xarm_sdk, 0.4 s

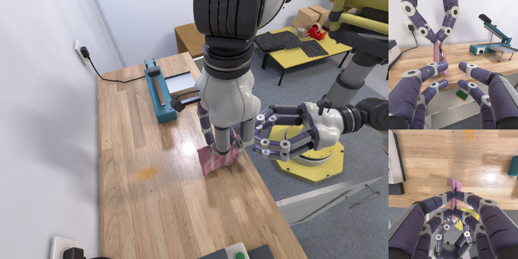R 928 -60 1020, 0 0 -100, -34 -94 0, 0, tips 29 -11 236, 29 14 235, -29 11 235, -29 -13 235. L 789 -33 927, 75 -61 -24, -63 -78 0, 28, tips 29 27 234, 29 -27 235, -29 -27 235, -29 27 234. Camera 1152 145 1469, -34 -51 -79, -76 64 -8
right.set_servo_cartesian([928.4, -60.3, 1019.9, -180.0, -0.1, -19.7])
right.set_gripper_position(0)
right.move_thumb(29.4, -10.6, 235.5)
right.move_index(29.5, 13.9, 235.2)
right.move_middle(-29.5, 11.0, 234.7)
right.move_ring(-29.5, -12.8, 234.7)
left.set_servo_cartesian([788.7, -33.2, 926.7, -179.9, -76.0, -39.1])
left.set_gripper_position(118)
left.move_thumb(29.5, 26.8, 234.1)
left.move_index(29.5, -26.7, 234.6)
left.move_middle(-29.5, -27.3, 234.5)
left.move_ring(-29.5, 26.9, 234.0)

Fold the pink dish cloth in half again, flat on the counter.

right.set_servo_cartesian([923.6, -72.6, 1015.0, -180.0, -0.2, -19.6])
right.move_thumb(29.7, 20.9, 218.7)
right.move_index(29.5, -29.9, 211.3)
right.move_middle(-29.5, -30.8, 210.9)
right.move_ring(-29.5, 29.7, 210.9)
left.set_servo_cartesian([788.6, -33.0, 926.7, -179.9, -76.0, -39.1])
left.set_gripper_position(119)
left.move_index(29.5, -26.8, 234.2)
left.move_middle(-29.5, -27.3, 234.6)
left.move_ring(-29.5, 26.2, 234.1)
